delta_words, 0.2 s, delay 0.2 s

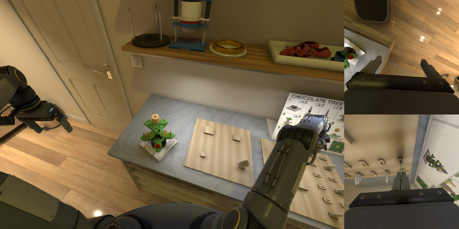R 791 655 375, 54 82 -20, 34 0 94, 2. L -474 422 334, 0 100 0, -100 0 -3, 110. Base. Camera 1586, 0 71 70, 100 0 0

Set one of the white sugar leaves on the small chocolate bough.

R up 2 open 3 L tipaway 0 B500500500
